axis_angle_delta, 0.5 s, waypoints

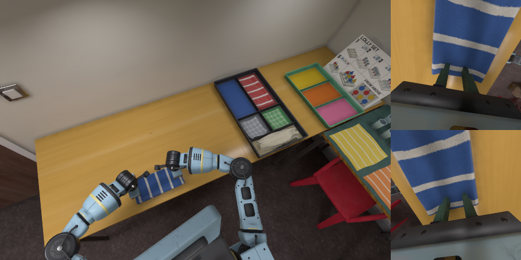R 562 -116 835, 0 0 -100, 100 -1 0, 30. L 554 107 836, 0 0 -100, -100 1 0, 30. Base. Camera 251 -48 1943, 41 -22 -89, -41 -91 4

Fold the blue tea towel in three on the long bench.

right position: -0.4 -0.2 1.7; rotation: -0.10 0.06 0.99 0.5; gripper: 3.5
left position: -0.5 0.1 1.7; gripper: 3.4
base: 0.0 0.0 0.0
